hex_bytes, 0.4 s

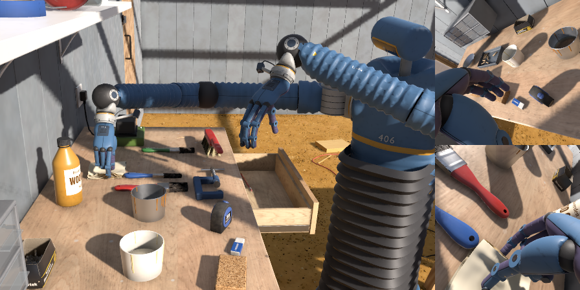R -327 558 1247, -1 99 13, 6 13 -99, 22, tips 17 14 145, 15 69 142, 6 34 80, -9 32 70. L 127 356 1042, 0 100 0, 64 0 77, 116, tips 15 27 139, 23 -111 142, 6 -111 142, -10 -112 137. Camera 742, 1 35 94, 100 -3 0

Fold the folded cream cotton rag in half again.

7FA814860800800800CF87FB80C7FB800800800800800800800800800801800800800800800000800800800800800800800800800800800800
